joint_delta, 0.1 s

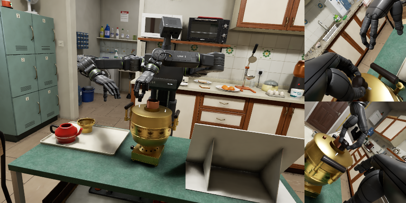R joints 84 61 -80 93 126 -48 -47, 564 -191 284, 16 34 -93, 39 84 38, 81, tips 12 -8 104, 18 83 106, 3 87 105, -11 87 103, -24 87 86. L joints 104 17 -94 95 71 -67 60, 548 -61 307, 3 -2 -100, -91 41 -4, 19, tips 14 -24 104, 20 -56 105, 5 -56 105, -9 -36 47, -18 -35 43. Torso joints 702. Base. Camera 1371 96 532, -95 -12 -29, -15 99 8

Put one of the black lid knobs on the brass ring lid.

Rt500500500i500504499r500499500l501500501 L495499496497494502499485t501484495i498509497m500506497r500500500l500500500
